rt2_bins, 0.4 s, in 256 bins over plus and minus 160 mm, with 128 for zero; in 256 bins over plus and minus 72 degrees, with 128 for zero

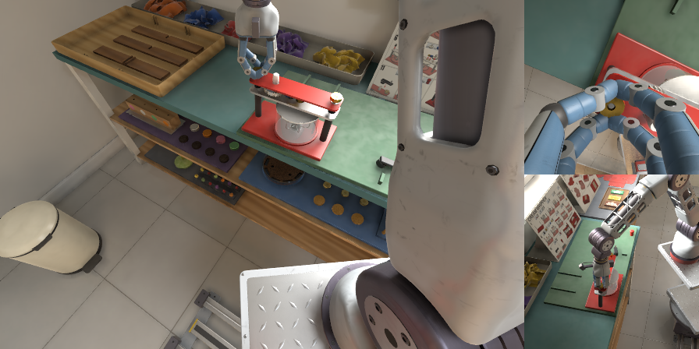R 855 147 181, 1 0 -100, -14 -99 0, 0, tips 20 0 143, 18 7 147, -18 0 144, -18 -6 146. Head -5 56. Camera 301 184 534, 55 -5 -83, -9 -100 0

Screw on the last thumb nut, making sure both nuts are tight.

0 128 128 128 128 128 44 255 128 128 128 128 127 127 128 128 128 128 128 128 128 128
